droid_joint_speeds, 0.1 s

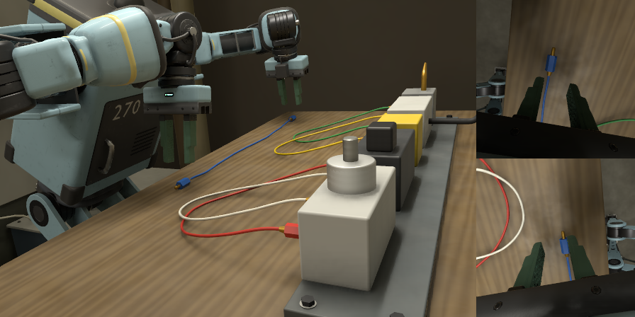R joints 119 53 -81 130 93 -107 164, 390 -247 65, 1 -18 -98, -100 -4 0, 32. L joints 121 66 -83 131 91 -105 152, 389 318 66, 1 17 -99, 100 -4 0, 32. Torso joints 376. Base. Camera 843 -861 263, -46 84 -27, 89 45 -9

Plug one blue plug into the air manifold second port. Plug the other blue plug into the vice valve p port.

[-0.01, 0.01, 0.00, -0.02, -0.01, 0.01, -0.03, 0.71, 0.00, -0.02, 0.00, -0.02, 0.00, 0.00, 0.00, 0.71, 0.000, -0.035, 0.077, 0.01]
